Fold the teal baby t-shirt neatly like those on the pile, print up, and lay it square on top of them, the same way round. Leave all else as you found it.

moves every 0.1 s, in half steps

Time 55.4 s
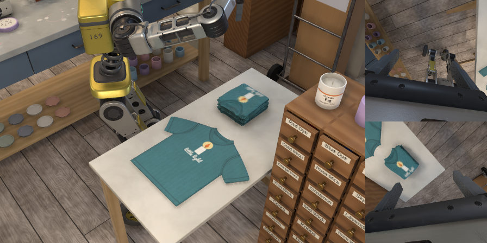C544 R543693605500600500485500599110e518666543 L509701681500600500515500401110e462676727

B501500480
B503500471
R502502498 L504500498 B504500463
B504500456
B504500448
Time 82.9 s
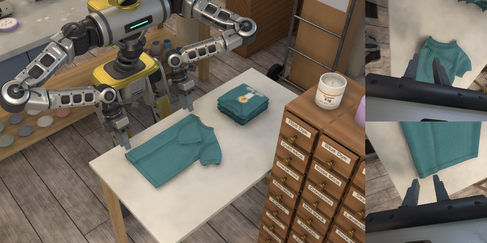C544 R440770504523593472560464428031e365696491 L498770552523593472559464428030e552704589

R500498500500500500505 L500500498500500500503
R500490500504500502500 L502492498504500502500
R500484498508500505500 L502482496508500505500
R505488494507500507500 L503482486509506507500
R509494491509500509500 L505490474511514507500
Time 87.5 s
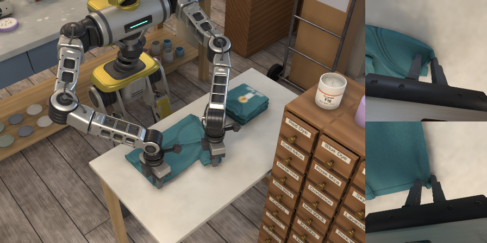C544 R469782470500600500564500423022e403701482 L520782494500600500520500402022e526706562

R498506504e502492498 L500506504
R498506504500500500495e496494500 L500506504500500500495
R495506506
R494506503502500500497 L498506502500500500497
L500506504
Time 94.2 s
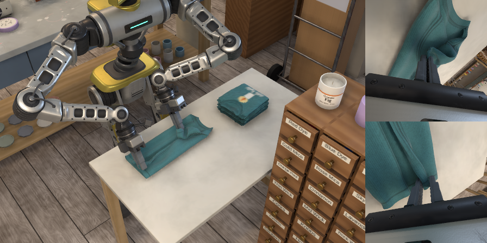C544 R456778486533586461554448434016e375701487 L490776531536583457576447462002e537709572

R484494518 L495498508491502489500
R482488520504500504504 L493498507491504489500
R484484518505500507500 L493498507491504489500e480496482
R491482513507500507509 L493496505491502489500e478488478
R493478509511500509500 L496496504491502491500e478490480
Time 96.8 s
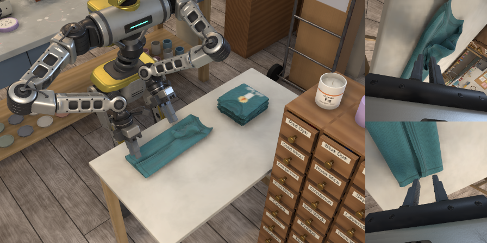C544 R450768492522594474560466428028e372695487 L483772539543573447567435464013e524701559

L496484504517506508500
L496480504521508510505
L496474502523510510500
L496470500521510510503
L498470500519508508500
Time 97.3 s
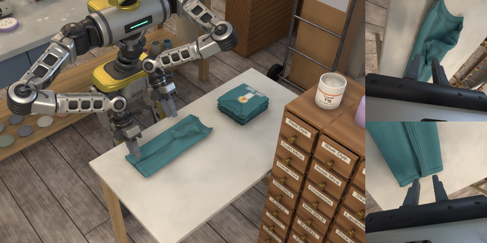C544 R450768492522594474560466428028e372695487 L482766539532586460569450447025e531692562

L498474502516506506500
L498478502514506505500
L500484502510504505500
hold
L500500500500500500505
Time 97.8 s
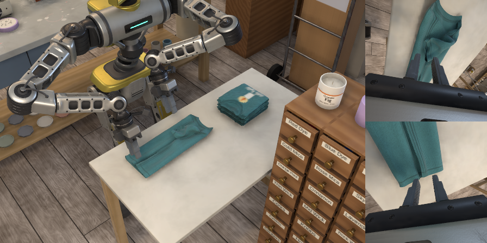C544 R450768492522594474560466428028e372695487 L482761540527590467568457441025e534688565

L500500500
hold
L500500500500500500497
hold
hold
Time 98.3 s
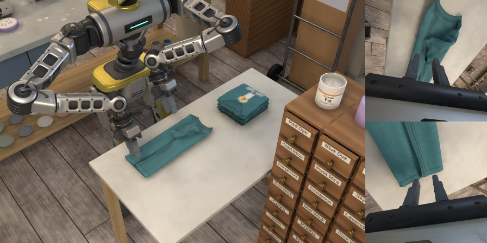C544 R450768492522594474560466428028e372695487 L482761540528590466568457441027e534688565

L504500496504508500500
L511500495506518501500
L513502495508522501500
L513504495508522501503
L513502495510524501500
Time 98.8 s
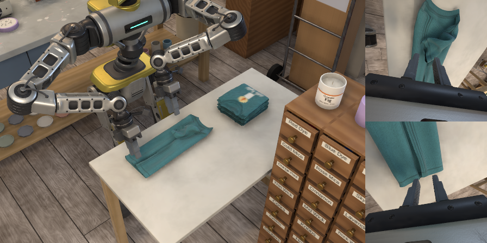C544 R450768492522594474560466428028e372695487 L485762539521592468557462427030e538685568

L513502495510526499500
L511502493510526499500
L511502493510526501503
L513502495510528501500
L512502497510528501500
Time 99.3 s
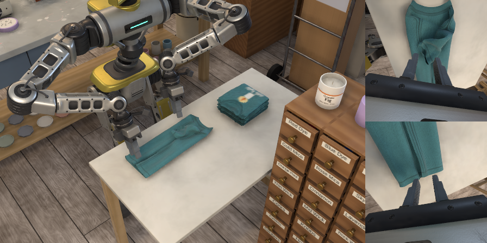C544 R450768492522594474560466428028e372695487 L488762537514595473535470411033e543682573

L512504497512528501500e511480513
L513504495512530501500e511484513
L511504495512530501500e509488511
L510506497512530501504e505490509
L508504497512532499500e505494507
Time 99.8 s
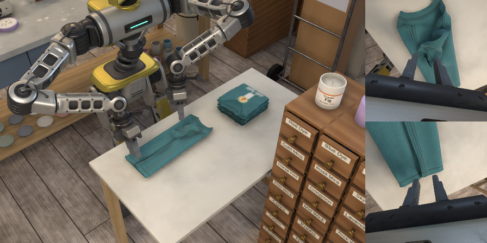C544 R450769492522594474560466428028e372695487 L491764536506598481508481402037e545678576

L508504497512532499504e504498504
L508506499512530501500e502498502
L508508501512530501500
L504508500512532501500
L502506498512532501500
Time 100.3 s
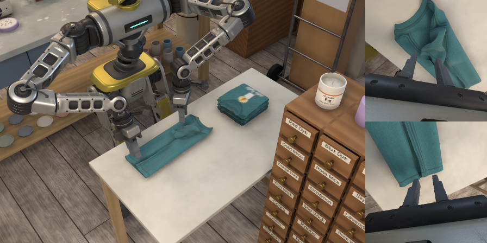C544 R450768492522594474560466428028e372694487 L493765536501600492478492403039e546678576

L504506500510530501500
L504506502510528499503
L502508502510526499500
L500510502506520501500
L500514502504514500500
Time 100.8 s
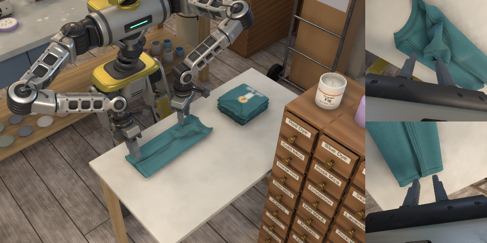C544 R450768492522594474560466428028e372694487 L493767536500600499457500410042e545679575

L500520500502510500500
L500524500500506500500
L500526500500504500500
L500528500500506500500
L500528498498506500500
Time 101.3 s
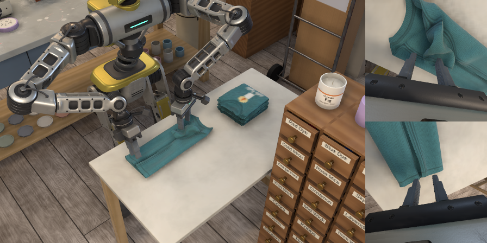C544 R450768492522594474560466428028e372694487 L493775536500600500450500413042e544684573

L500528500500504500500
L502524500500504500500
L502514498
hold
hold
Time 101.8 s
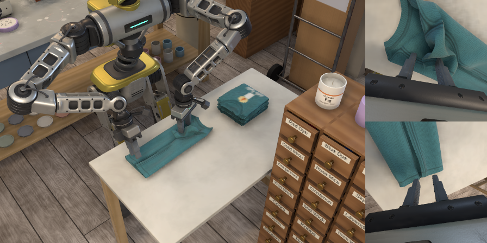C544 R450768492522594474560466428028e372694487 L494779536500600500448500414042e543687573

L500498500500500500492
hold
hold
hold
L498500500500500500491
hold
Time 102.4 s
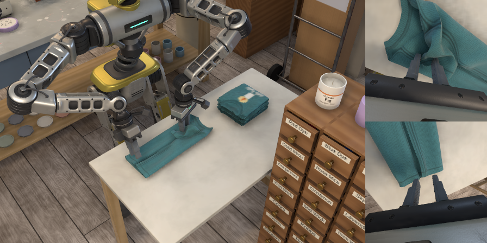C544 R450768492522594474560466428028e372694487 L493779536500600500448500414025e543687573

L500500500
L502500500500500500490
L502500500500500500490
hold
hold
L500498500500500500494
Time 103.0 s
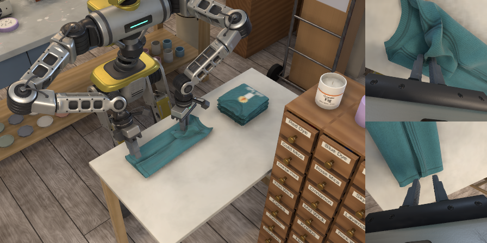C544 R450768492522594474560466428028e372694487 L494779536500600500448500414015e543687573

hold
hold
hold
L500500502500500500495
hold
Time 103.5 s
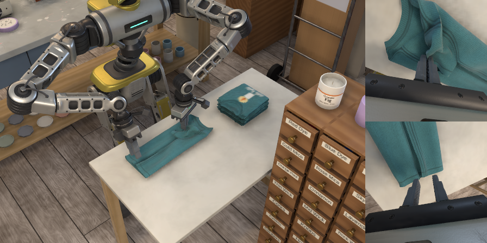C544 R450768492522594474560466428028e372694487 L493779536500600500448500414002e543687573

L500498500
hold
hold
hold
L496500502
L494500503
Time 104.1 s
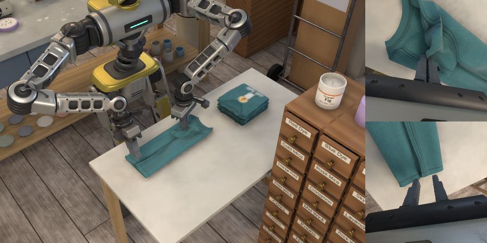C544 R450768492522594474560466428028e372694487 L493778536500600500448500414002e543686573

L493500505
L493500507
L491500509
L491498509
L491498509
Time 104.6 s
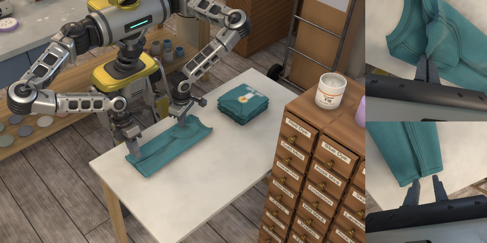C544 R450768492522594474560466428028e372694487 L491778538500600500448500414002e543686572

L491498507
L491500507
L491500505
L491500505e493492493
L494498503e493492493
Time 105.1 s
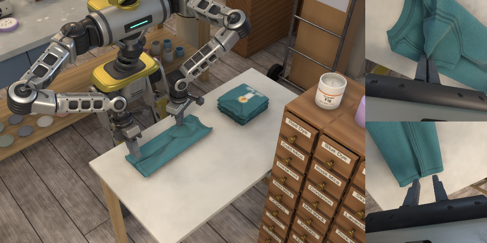C544 R450769492522594474560466428028e372695487 L489778540500600500448500414002e542686571

L498498502e500500500
Le500500500
hold
hold
hold
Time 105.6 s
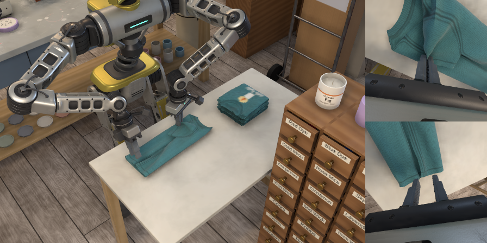C544 R450768492522594474560466428028e372694487 L488778540500600500448500414002e542685571

hold
L502494496502502500500
L507486493502504502500
L509478491504504502500
L511474489504504504500
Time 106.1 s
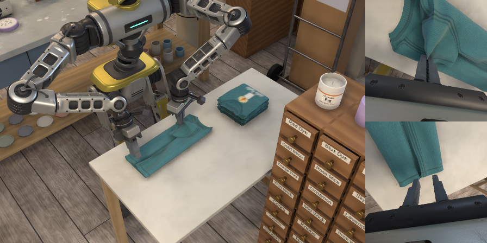C544 R450768492522594474560466428028e372694487 L490774539498600502446501416002e543684572

L514474485506504505500
L516474482506504505500
L516474478506506505500
L518474478508506505500
L521472476508506505500
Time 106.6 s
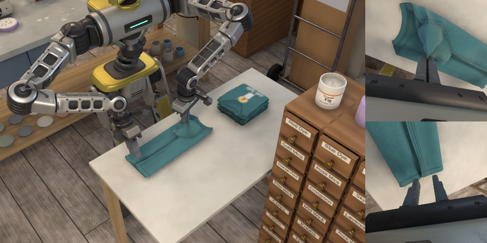C544 R450768492522594474560466428028e372694487 L495767533494599509442503419002e544681574

L521472474507506507500
L523472474509506507500
L525474474509508507500
L525478472509508509500
L525484470507506509500
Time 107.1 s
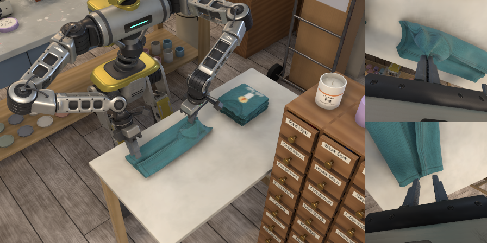C544 R450768492522594474560466428028e372694487 L501760526487598517436505423002e544682574

L527492471507506507500
L527498473508506505500
L525502472506506505500
L523502470504506504500
L521502472504506504500
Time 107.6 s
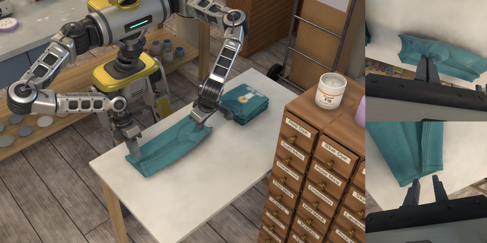C544 R450768492522594474560466428028e372694487 L508759518483596524432506427002e541685570

L521504476504506504500
L520504478504504504500
L518506480504504504500
L516508484502504502500
L513506487502504502500
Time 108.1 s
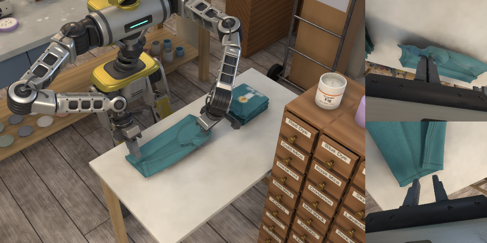C544 R450768492522594474560466428028e372694487 L513761512480594528428505430002e536690566

L509504493
hold
hold
hold
hold
L495500506496498500500
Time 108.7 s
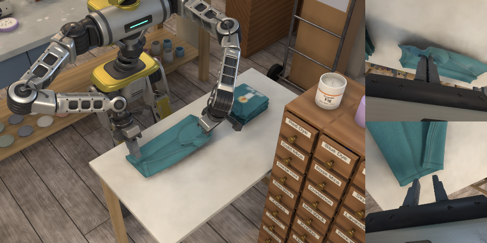C544 R450768492522594474560466428028e372694487 L514761512480594528428505431002e535691565

L491500513494498499500
L488500515492496499500
L486500515492496499500
L484500516490496499500
L482500518490496501500
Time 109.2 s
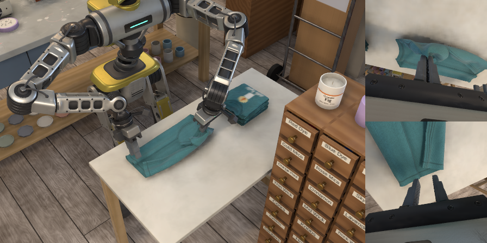C544 R450768492522594474560466428028e372694487 L510761515480596520430500428002e541688571

L482500520490496501500
Re500502500 L482500520488494501500e523484527
L482500522488494501500
L482502522488494503500
L482508522488494503500
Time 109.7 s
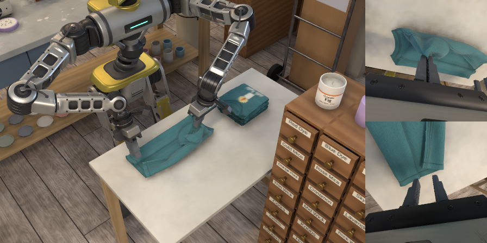C544 R450768492522594474560466428028e372695487 L505761521479597508434491425002e548685578

L480512520488494503500
L480514520488492503500
L482516518488492503500
L482518518490494503500
L484520518490494503500
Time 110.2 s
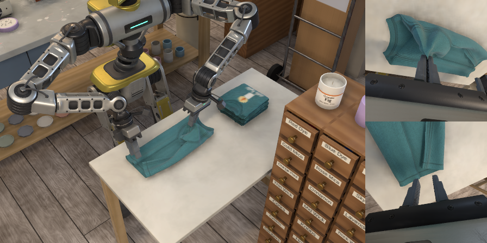C544 R450768492522594474560466428028e372694487 L499766527476597494440480422002e552686584

L486522517490492503500
L488524517491492505500
L490524515491494505500
L493524511492496503500
L493524509494496501500
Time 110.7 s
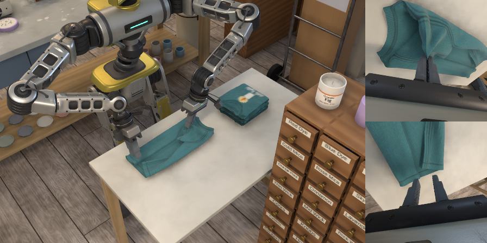C544 R450768492522594474560466428028e372694487 L497773531473595484445472421002e555689589

L491522507494496503500
L493518505496496504500e502508504
L495516506496496502500
hold
L500502502
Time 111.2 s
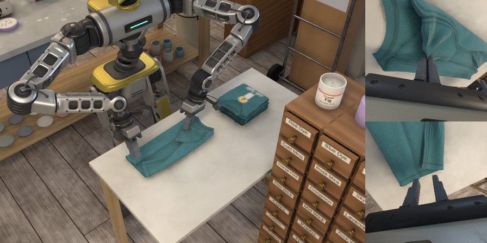C544 R450768492522594474560466428028e372694487 L495777533472594480448468421002e555692590

hold
hold
R508502501506506503500
R516502500509512507500
R520502498513514507500
R520504498515516508500
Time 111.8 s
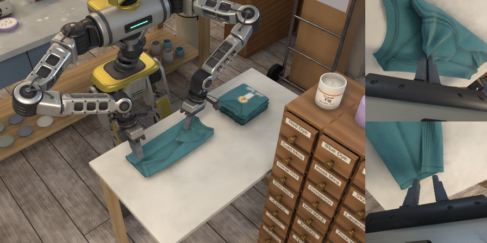C544 R453769491517596478555473421028e378695485 L495777533472594480448468421002e555692590

R520508500515520510500
R520510502515520510500
R516512502517520510500
R512514501519520510500
R508514501519522510500
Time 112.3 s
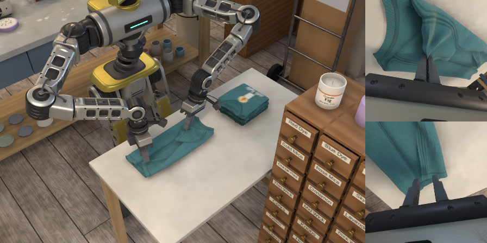C544 R458772492505600493541491409028e388696483 L495777533472594480448468421002e555692590

R504514500515520508500
R502516502510512505500
R502520504
R500522502
R500522500
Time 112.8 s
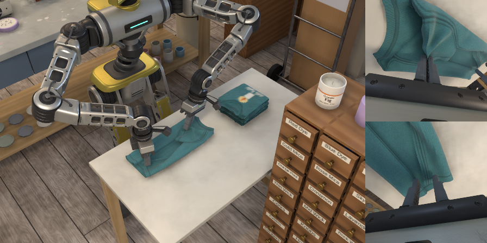C544 R459777492500600500532500405028e391699482 L495777533472594480448468421002e555692590

R500522500
R500520500500500500495
R500512498
R500504498500500500496
R500500496
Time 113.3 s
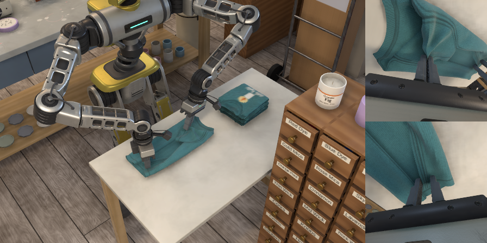C544 R459781492500600500532500405019e392701483 L495777533472594480448468421002e555692590

R500498496500500500495
R501500494
R501500494500500500496
hold
R502502498500500500497
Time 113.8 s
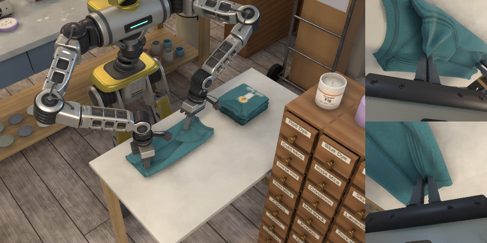C544 R459781491500600500532500405010e392701483 L495777533472594480448468421002e555692590

R502502496
R500500496500500500495
R500500496
R500502496
hold
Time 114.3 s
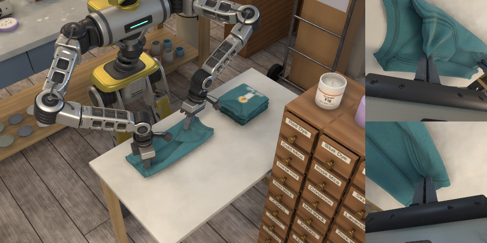C544 R459781490500600500532500405002e392701483 L495777533472594480448468421002e555692590

hold
hold
R499494494500498500500 L500498498
R499488490500496500500 L502496498
R501484488500494500500 L504496498
R503484488500494500500 L504496496
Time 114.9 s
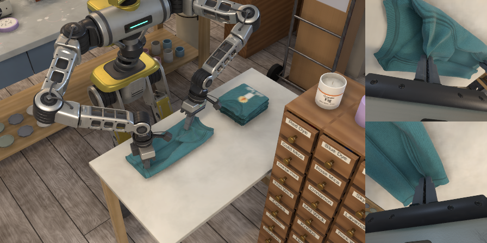C544 R459779488500600500534500406002e392700482 L496776532472594480448468421002e555692590

R505484488500494500500 L502496496
R505484488500494500500 L502494498
R505484488500494500500
R505484486500494500500 L502496498
R506488484500492500500 L502496498
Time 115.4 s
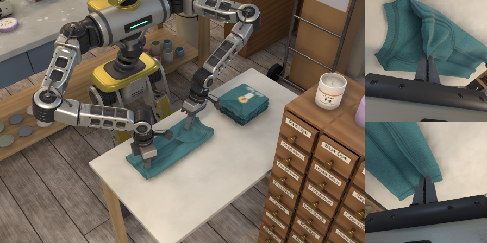C544 R461774484500600500540500408002e392698482 L496775532472594480448468421002e555691590

R506492482500492500500e508486497 L502496498
R506494482498492500500e504492498 L502496500
R506494479496490498500e500498500 L502496500
R506498477496490498500e506496499
R509500475498490498500 L502498500
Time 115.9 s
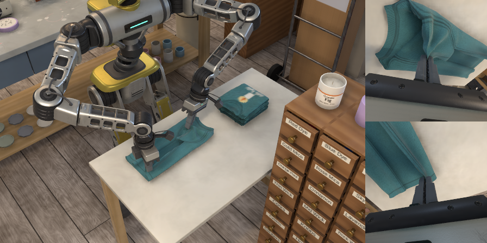C544 R462773479501600499548498412002e393696482 L497774531472594480448468421002e556690591

R510498477498488498500
R508496479496488498500 L502500500
R506498484494490497500 L502500500
R503500492492492495500
R496502500489492493500 L500500502
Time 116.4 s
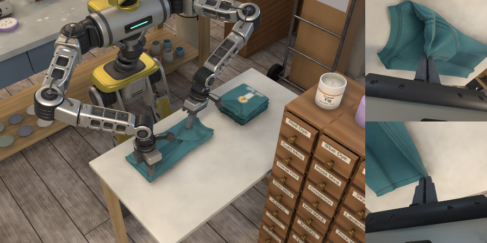C544 R464772474504600496555494417002e393695482 L497773532472594480448468421002e556690591

R491502505485492490500
R487504511485492488500 L500502502
R484506515485494488500 L500504502
R488506515485494488500
R490508515487494491500 L498504502
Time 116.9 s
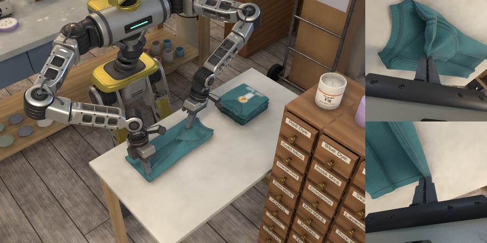C544 R461773477515597481560476424002e385696483 L497774532472594480448468421002e556691591

R491508513489496491500 L498506502
R491508511489498491500 L498506502
R491508509491498493500 L498506504
R493508509491500493500 L496506504
R495510508493500493500 L496506504
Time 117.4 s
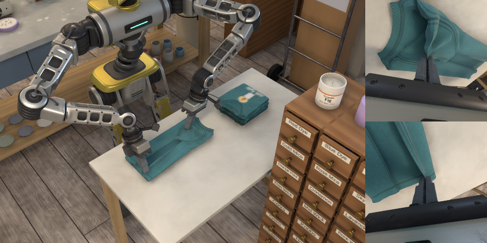C544 R459776480523593472559463428002e380698485 L496776533472594480448468421002e556692591

R495512508493500493500 L498506504
R493510507492500495500 L498506504
R493508507494500495500 L498504504
L498502502
R500500502498500500500
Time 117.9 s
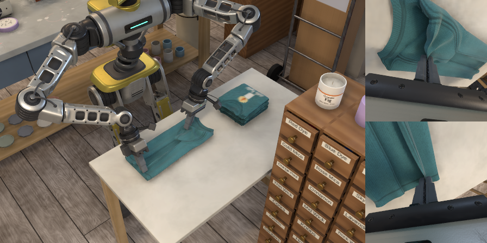C544 R458778482528590467557457430002e377700486 L496777534472594480448468421002e556692591

hold
hold
R500502500500500500514 L500500500500500500514
R500502500500500500513 L500500500500500500513
R500500500
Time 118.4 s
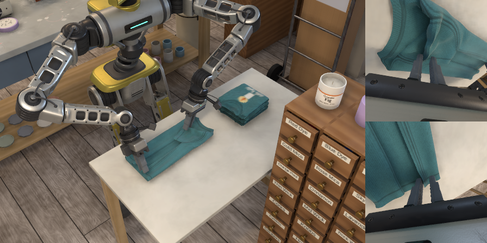C544 R458778482527590466557457431016e378700486 L496777534472594480448468421015e556692591

hold
hold
R493498505 L505498507
R489496511 L509496513
R486496517500500500504 L511496515500500500504
R488494517 L511496513
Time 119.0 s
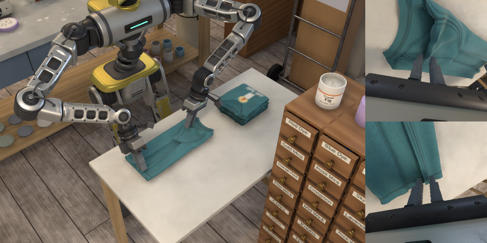C544 R456777484527590466557457431015e376700486 L497776536472594480448468421015e557692594

R491494513 L507494511
R493492509502502500500 L505492509
R495490506508508501500 L501488508503504494500
R498486502514514503506 L499486506503506488506
R498482500516518506500 L500482504503508486500e492472479
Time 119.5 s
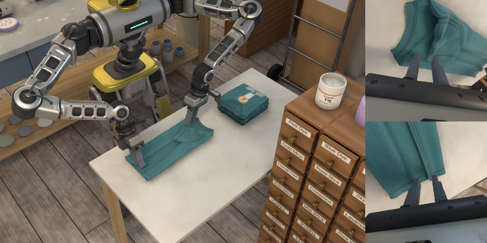C544 R454775487525592470554461425025e375699487 L498773538476595482445471422025e557689594

R498478502517520508504 L502476504504510484504
R500476500518520506500 L502474504504510484500
R500474498518520506504 L500474502503510486504
R502472496516518506500 L498472500503508486500
R504476496514514505500 L498474500503506488500
